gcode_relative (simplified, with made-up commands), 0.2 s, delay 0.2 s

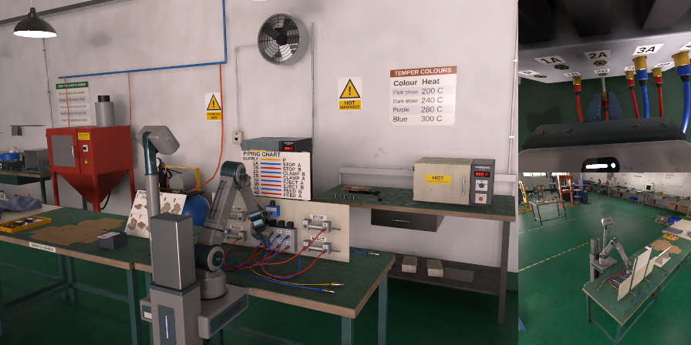R 609 22 884, 48 -1 -88, -2 -100 0, 14. Base. Camera -1316 -1062 1625, 85 50 -16, 50 -87 -3

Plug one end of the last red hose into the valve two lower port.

G91 G1 X3.4 Y-0.4 Z0.0 A0.0 B0.0 C0.0 S0.0
